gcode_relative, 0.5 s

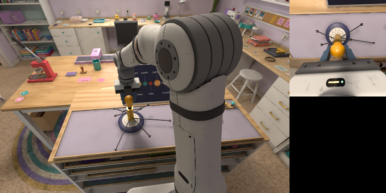R 504 163 180, 0 0 -100, 5 -100 0, 45. Base. Camera 6 141 658, 73 -8 -67, -11 -99 0

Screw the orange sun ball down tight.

G91 G1 X0.2 Y1.0 Z1.0 A0.0 B-0.1 C-32.8 S41.9
